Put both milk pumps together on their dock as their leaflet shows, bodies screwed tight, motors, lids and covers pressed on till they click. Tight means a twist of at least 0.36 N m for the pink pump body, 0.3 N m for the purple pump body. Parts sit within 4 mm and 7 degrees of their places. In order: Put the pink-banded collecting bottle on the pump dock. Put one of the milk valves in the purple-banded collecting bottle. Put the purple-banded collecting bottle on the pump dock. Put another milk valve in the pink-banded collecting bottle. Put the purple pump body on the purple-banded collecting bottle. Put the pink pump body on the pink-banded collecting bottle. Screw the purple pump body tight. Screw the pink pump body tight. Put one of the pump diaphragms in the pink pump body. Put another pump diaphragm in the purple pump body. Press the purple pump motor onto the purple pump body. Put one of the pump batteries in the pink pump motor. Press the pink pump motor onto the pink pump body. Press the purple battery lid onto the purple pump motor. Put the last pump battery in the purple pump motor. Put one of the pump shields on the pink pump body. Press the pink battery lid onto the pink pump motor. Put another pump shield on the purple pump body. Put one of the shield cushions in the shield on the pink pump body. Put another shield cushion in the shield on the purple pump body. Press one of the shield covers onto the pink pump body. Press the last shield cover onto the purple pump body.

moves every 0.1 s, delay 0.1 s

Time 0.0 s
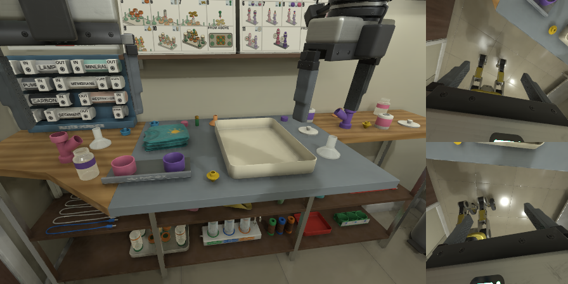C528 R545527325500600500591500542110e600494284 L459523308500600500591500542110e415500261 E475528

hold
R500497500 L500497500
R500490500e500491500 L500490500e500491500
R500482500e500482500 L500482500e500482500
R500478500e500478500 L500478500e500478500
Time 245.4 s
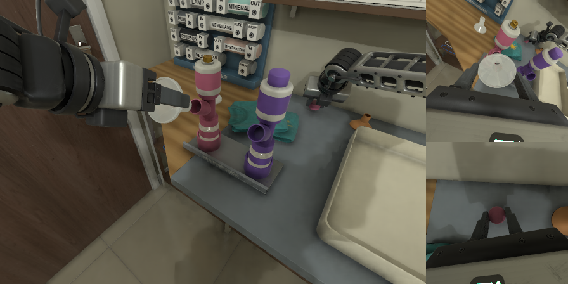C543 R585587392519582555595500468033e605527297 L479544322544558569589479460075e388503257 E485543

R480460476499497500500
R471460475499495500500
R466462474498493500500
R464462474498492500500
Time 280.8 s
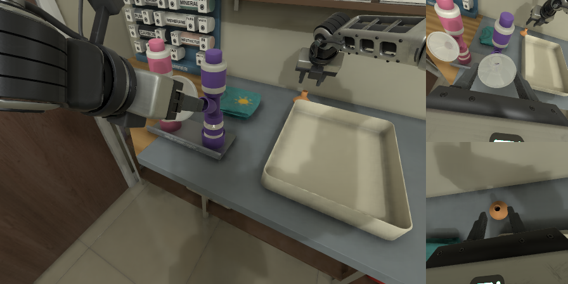C543 R581577406523582552592499461044e589523309 L484544324537557573589500455075e397495262 E485543

R499500501
R499500500501501501500
hold
hold
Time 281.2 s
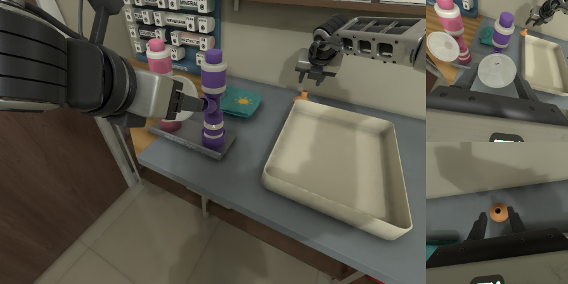C543 R581577406522582553592500461044e590523309 L484544324537557573589500455075e397495262 E485543

hold
hold
R499500500
R499500501
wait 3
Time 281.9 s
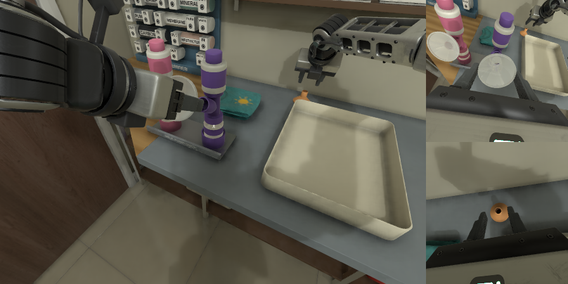C543 R580577407522582553592500461044e589523309 L484544324537557573589500455075e397495262 E485543

R502506503
R503512507
R503517508
R503519507500499500500
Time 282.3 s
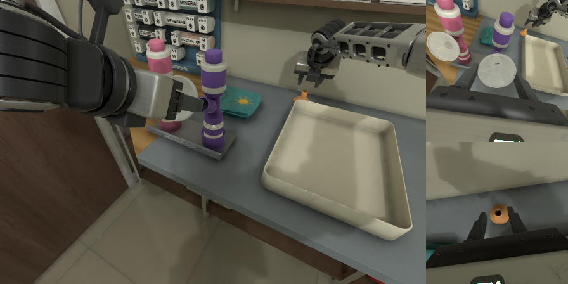C543 R581581409522582553592500461044e587525311 L484544324537557573589500455075e397495262 E485543

R502519504
R501517502
R500513500
R500508500
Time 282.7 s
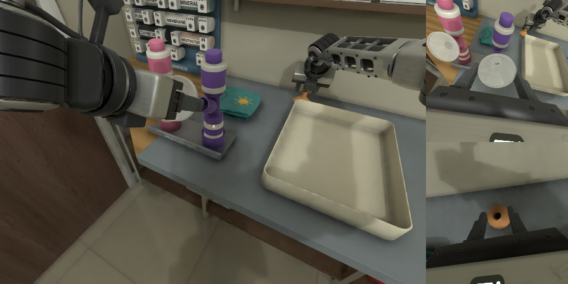C543 R582589410522582553592500462044e585529312 L484544324537557573589500455075e397495262 E485543

hold
R500501500
R500500500500500500460
R500500500500500500460
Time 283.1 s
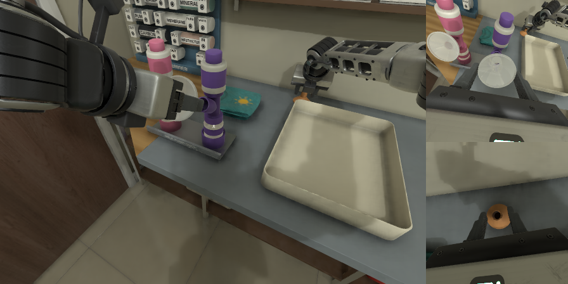C543 R582590410522582553592500462026e585530312 L484544324537557573589500455075e397495262 E485543

R500500500500500500474
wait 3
R500499500
R500495499
R499490498
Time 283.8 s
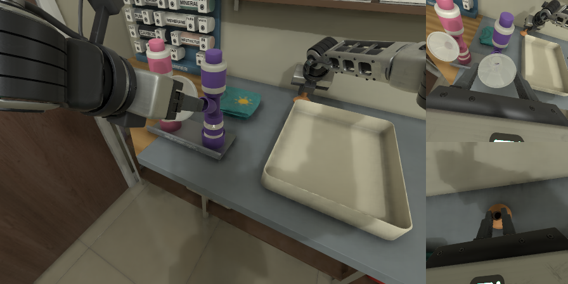C543 R582589410522582553592500462019e585529312 L484544324537557573589500455075e397495262 E485543

R498484496
R497480493
R497479492
R498483494
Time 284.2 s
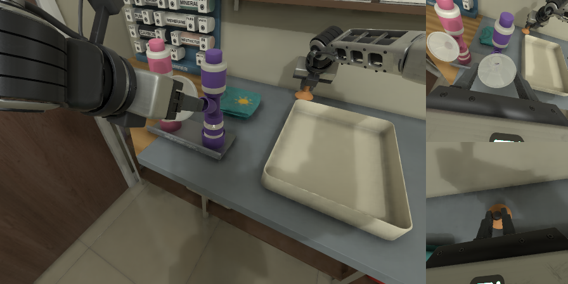C543 R581581407522582553592500462019e589525310 L484544324537557573589500455075e397495262 E485543

R499491497
hold
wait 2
L501501502500501500500
L500502504
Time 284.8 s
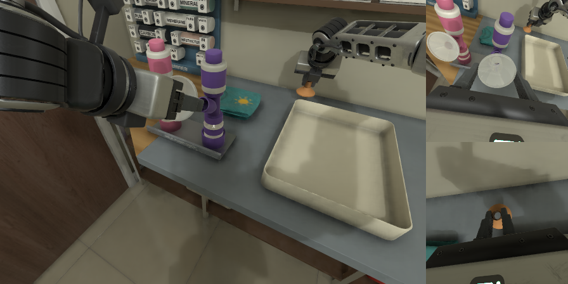C543 R581579407522582553592500462019e589524309 L484544324537557573589500455075e397495262 E485543

L500502505499502499500
L500502505499502499500
L500502505499502499500
L500502505
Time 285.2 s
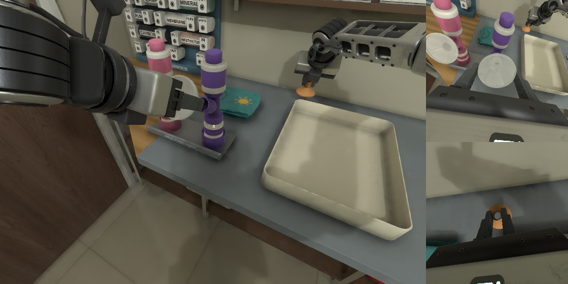C543 R581579407522582553592500462019e589524309 L484545326540558571588498452075e397496262 E485543

L500502504499501499500
L501503504
L502503504
L503504504
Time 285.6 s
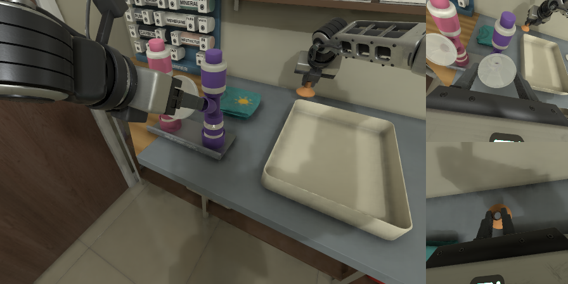C543 R581579407522582553592500462019e589524309 L485546328541558570587497451075e397498263 E485543

L503503504
L502503504
L502503504
L502503503
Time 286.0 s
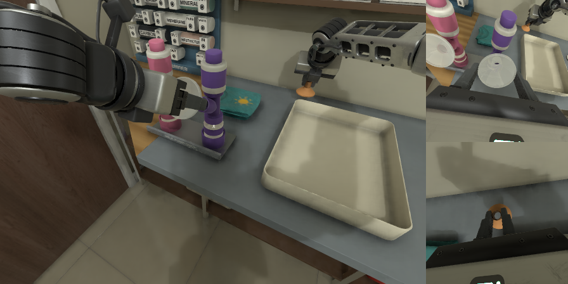C543 R580579407522582553592500462019e589524309 L486548330541558570587497451075e398499265 E485543

L502503503
L502503504e503499502
L503504504
L503503504
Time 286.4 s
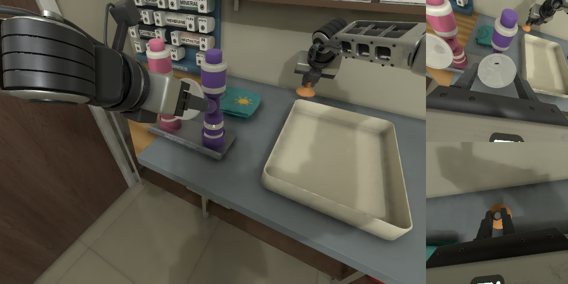C543 R581578407522582553592500462019e589524309 L487549331541558570587497451075e400499267 E485543

L502503504
L502503504
L502503504
L502503504
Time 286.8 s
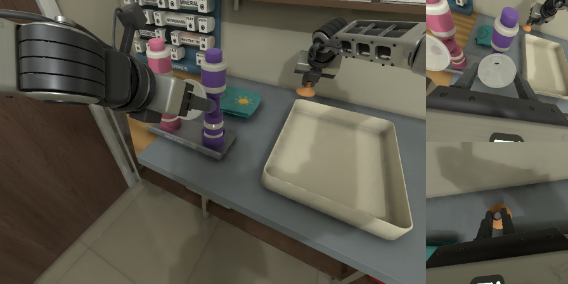C543 R580578407522582553592500462019e589524309 L488551333541558570587497451075e401500268 E485543

L502503504
L503503504
L503503504
L502503504
